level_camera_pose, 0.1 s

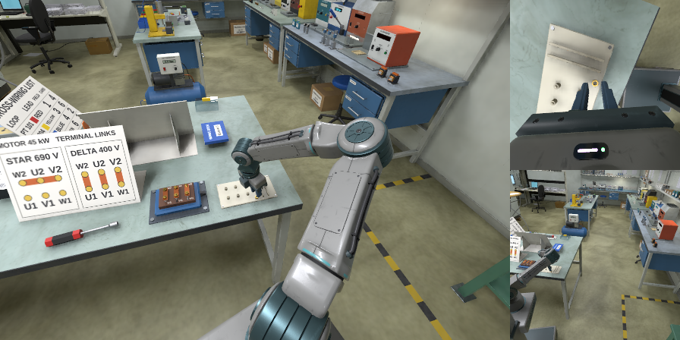R 5 673 606, 16 98 13, 61 1 -79, 23. Base. Camera 722, 0 68 73, 100 0 0
R501668401516598513561501421023 B500500500

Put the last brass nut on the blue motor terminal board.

R502669402507600504542501409023
